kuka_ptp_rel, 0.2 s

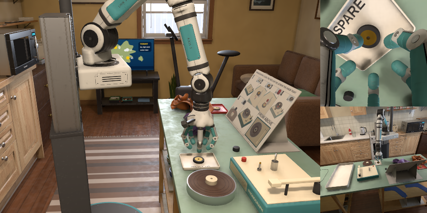R joints 40 42 120 -2 17 -105, 380 -292 67, 1 0 -100, 38 92 0, 56, tips 0 -36 147, 34 -11 146, 21 29 146, -21 29 146, -34 -11 147. Torso joints 788. Base. Camera -49 -1200 573, 27 90 -33, 96 -28 1

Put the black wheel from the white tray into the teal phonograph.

PTP_REL {A1 0.97, A2 2.07, A3 -1.00, A4 -0.24, A5 -0.95, A6 0.36}
GRIP(56.2)
